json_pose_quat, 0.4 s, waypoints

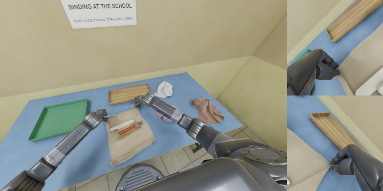R 543 -114 26, 5 2 -100, 97 26 5, 0, tips 15 42 125, 22 51 126, 4 47 126, -12 47 122, -28 49 109. L 493 138 25, 5 1 -100, -100 2 -5, 0, tips 14 -39 126, 21 -52 126, 3 -47 126, -13 -47 122, -27 -49 110. Base. Camera 70 -22 663, 66 -19 -73, -27 -96 0
{"right": {"position": [0.543, -0.114, 0.026], "rotation": [0.012, 0.609, 0.792, 0.022], "gripper": 0.000, "thumb": [0.015, 0.042, 0.125], "index": [0.022, 0.051, 0.126], "middle": [0.004, 0.047, 0.126], "ring": [-0.012, 0.047, 0.122], "little": [-0.028, 0.049, 0.109]}, "left": {"position": [0.493, 0.138, 0.025], "rotation": [0.019, -0.699, 0.715, -0.015], "gripper": 0.000, "thumb": [0.014, -0.039, 0.126], "index": [0.021, -0.052, 0.126], "middle": [0.003, -0.047, 0.126], "ring": [-0.013, -0.047, 0.122], "little": [-0.027, -0.049, 0.110]}, "base": [0.000, 0.000, 0.000]}

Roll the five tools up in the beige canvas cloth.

{"right": {"position": [0.545, -0.119, 0.025], "rotation": [0.013, 0.615, 0.788, 0.018], "thumb": [0.016, 0.054, 0.121], "index": [0.021, 0.043, 0.123], "middle": [0.005, 0.044, 0.124], "little": [-0.028, 0.050, 0.109]}, "left": {"position": [0.505, 0.136, 0.025], "rotation": [0.019, -0.690, 0.723, -0.017], "thumb": [0.016, -0.054, 0.121], "index": [0.020, -0.044, 0.123], "middle": [0.004, -0.043, 0.124]}}
